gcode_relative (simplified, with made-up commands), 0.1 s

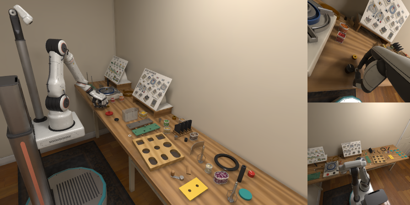R 422 233 11, 2 -1 -100, 91 -42 2, 4, tips 25 47 155, 26 82 157, 9 63 92, -14 58 82, -31 58 74. Base. Camera -34 -1216 748, 54 73 -41, 82 -57 5

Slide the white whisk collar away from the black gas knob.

G91 G1 X6.8 Y-9.7 Z0.1 A0.0 B0.0 C0.0 S0.0
